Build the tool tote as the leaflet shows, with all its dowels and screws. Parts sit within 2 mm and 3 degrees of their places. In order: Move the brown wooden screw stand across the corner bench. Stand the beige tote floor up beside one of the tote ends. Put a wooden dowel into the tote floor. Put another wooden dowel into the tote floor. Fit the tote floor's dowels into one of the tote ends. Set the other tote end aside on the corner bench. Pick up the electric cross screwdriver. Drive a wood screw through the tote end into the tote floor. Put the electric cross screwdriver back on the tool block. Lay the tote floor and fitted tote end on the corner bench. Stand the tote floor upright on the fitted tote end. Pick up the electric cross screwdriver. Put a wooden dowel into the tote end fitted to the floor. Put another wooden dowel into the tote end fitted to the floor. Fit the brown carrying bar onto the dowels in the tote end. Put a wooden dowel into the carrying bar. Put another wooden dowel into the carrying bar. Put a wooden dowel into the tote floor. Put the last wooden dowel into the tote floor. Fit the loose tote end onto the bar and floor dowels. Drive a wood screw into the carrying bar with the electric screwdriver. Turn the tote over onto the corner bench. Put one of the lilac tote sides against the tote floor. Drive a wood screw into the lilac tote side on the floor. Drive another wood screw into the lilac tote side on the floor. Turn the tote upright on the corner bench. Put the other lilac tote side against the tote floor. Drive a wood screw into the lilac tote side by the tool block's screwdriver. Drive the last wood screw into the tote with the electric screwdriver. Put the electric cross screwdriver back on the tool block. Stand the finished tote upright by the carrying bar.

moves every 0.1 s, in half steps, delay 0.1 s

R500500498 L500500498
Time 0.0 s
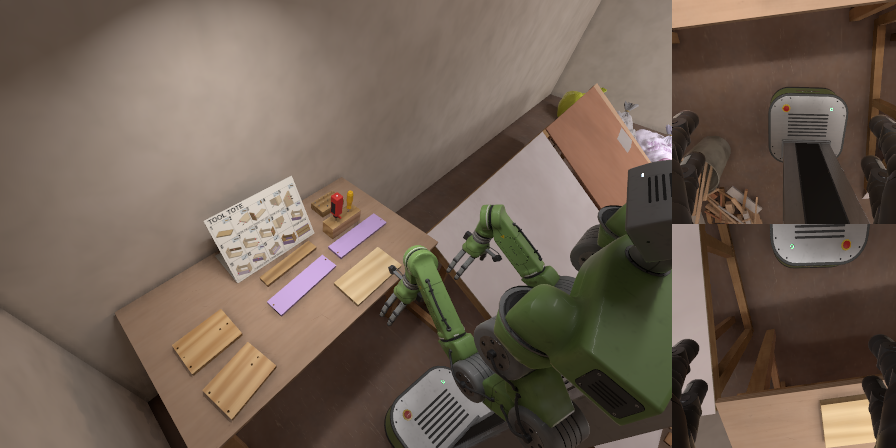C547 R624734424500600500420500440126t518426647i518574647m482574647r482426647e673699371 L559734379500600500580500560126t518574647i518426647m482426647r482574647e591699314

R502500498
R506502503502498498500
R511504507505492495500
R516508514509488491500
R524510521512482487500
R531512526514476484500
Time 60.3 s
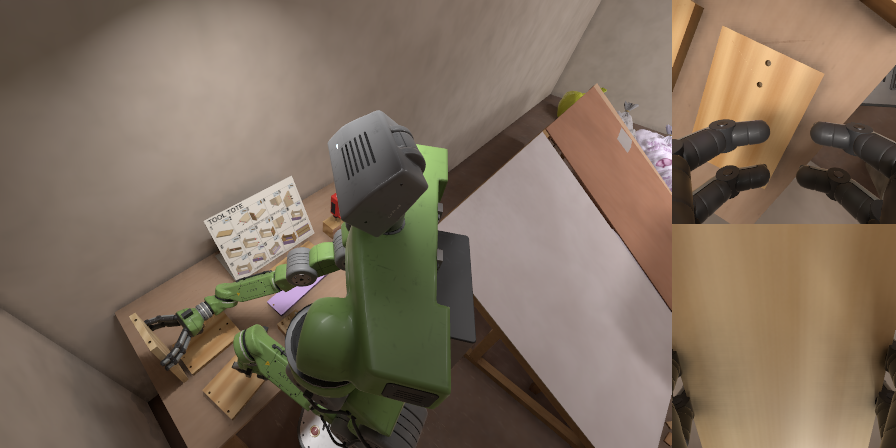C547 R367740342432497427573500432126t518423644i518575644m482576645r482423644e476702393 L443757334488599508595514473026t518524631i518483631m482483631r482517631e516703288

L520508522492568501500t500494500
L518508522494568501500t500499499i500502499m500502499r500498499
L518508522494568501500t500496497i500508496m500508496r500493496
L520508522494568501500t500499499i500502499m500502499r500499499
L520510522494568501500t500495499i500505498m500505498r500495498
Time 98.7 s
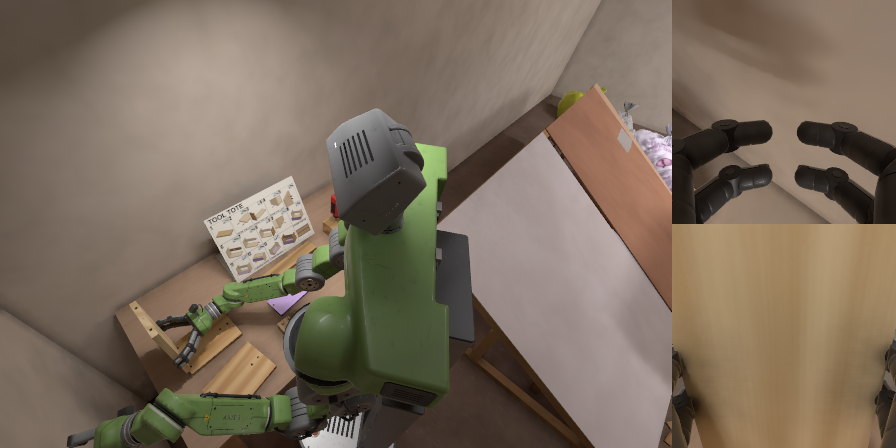C547 R370750347431503427427500569126t518424644i518576644m482576644r482424644e482712395 L372705273419556483451419469016t518516631i518484630m482484631r482516631e486714297

R515506508500502502500
R511508505
R508508503
R504504502
hold
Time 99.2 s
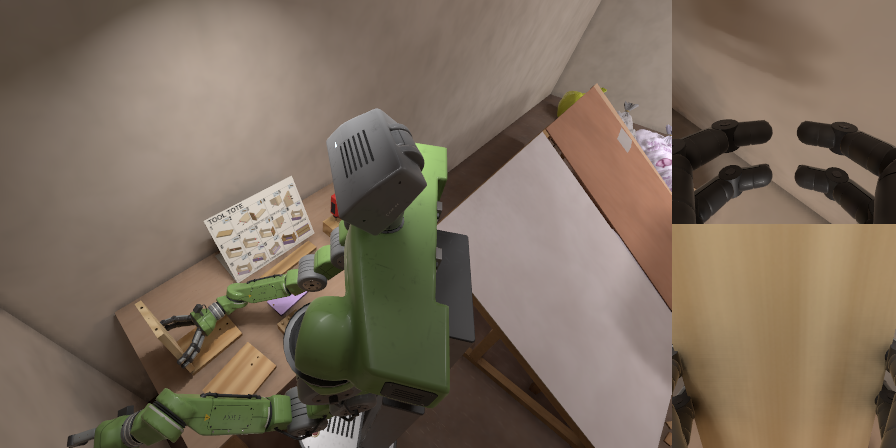C547 R372752348431503428428500569126t518424644i518576644m482576644r482424644e484713395 L372705273419556483451419469016t518516631i518484630m482484631r482516631e486714297

hold
hold
R502500500
R502504500
R502506500
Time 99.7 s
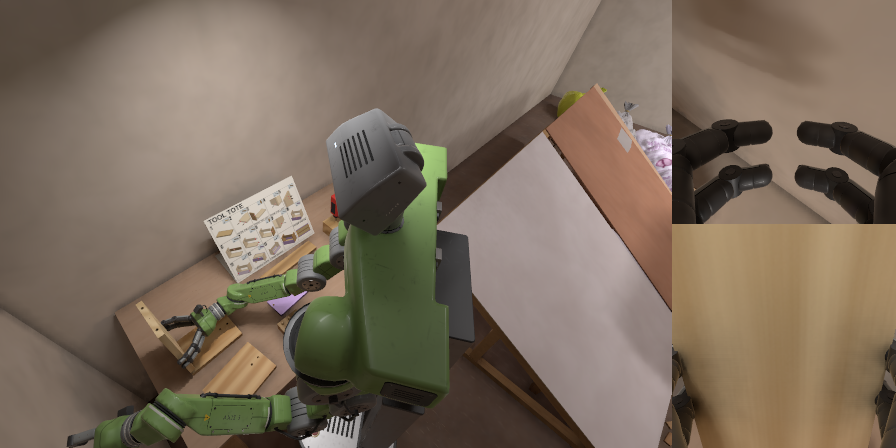C547 R372753348431503428428500569126t518424644i518576644m482576644r482424644e484713395 L372705273419556483451419469016t518516631i518484630m482484631r482516631e486714297

R502506502
R504510502502500500500
R504512500
hold
hold
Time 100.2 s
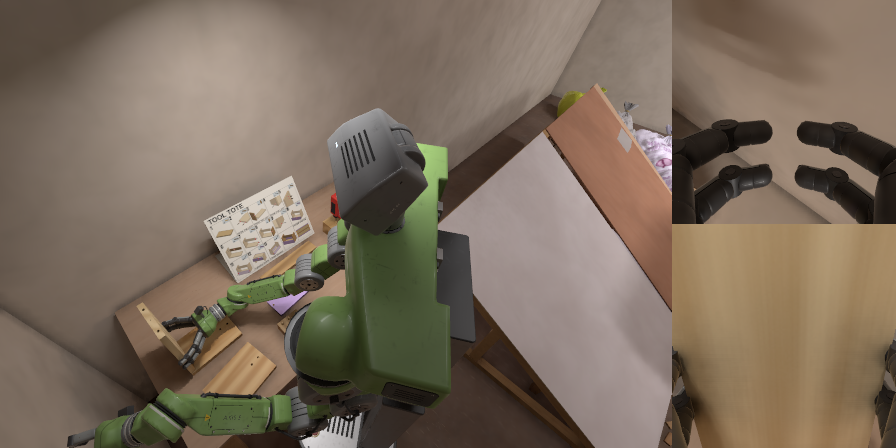C547 R372755348431502428428499569126t518424644i518576644m482576645r482424644e482713395 L373705273418555483451419469016t518516631i518484630m482484631r482516631e486714297

hold
hold
L501498512498506496500t500497500i500503500m500503500r500497500
L499498526495512491500t500495500i500505500m500505500r500495500
L496498548492520483500m500505500r500495500
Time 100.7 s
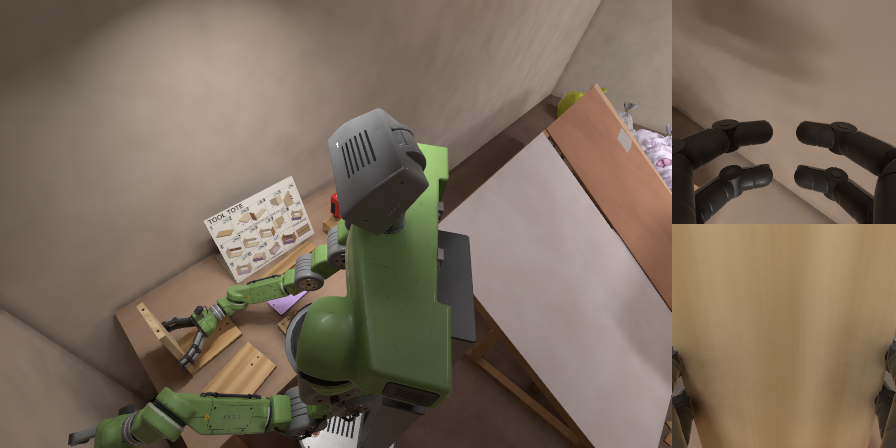C547 R372755348431503428428499569126t518424644i518576644m482575645r482424644e481713395 L373705274419556484450419470015t518516631i518484630m482484631r482516631e486713297

L496498566491528475500t500496500i500505500m500506500r500495500
L494496582488536466500t500497500i500505500m500506500r500495500
L493496592486540464500t500497500i500505500m500506500r500495500
L493496596486542462500t500496500i500505500m500505500r500495500e426460515
L495498596486542462500t500496500i500504500r500496500e421458521
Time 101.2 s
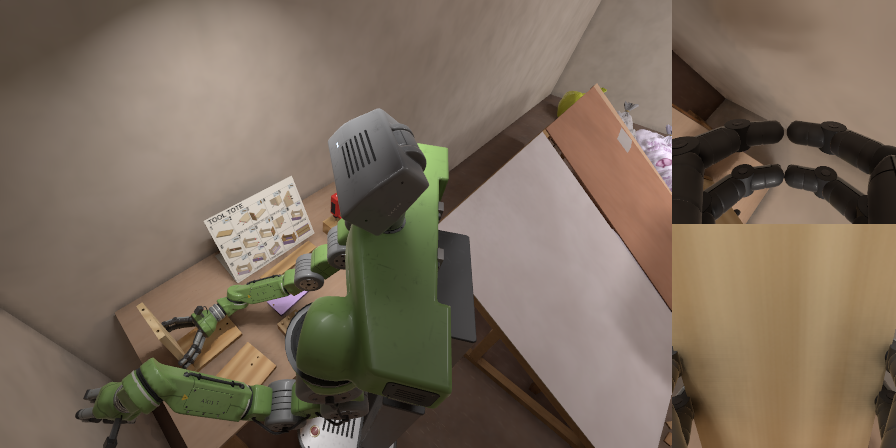C547 R372755348431503428428499569126t518424644i518576644m482575645r482424644e481713395 L371705295434575499425434497000t518509631i518492630m482493631r482508631e474708298

Re496498500 L495496596484542462500t500500499i500501500m500502499r500499499e424448527
L495496598485542460500t500494496i500509494m500511493r500490494
L495496598487542460500t500487489i500521484m500522483r500479484
L495498598486542462500t500480483i500529474m500530472r500470473
Re498502500 L495500598486542464500t500480482i500529472m500531470r500469471e442416546
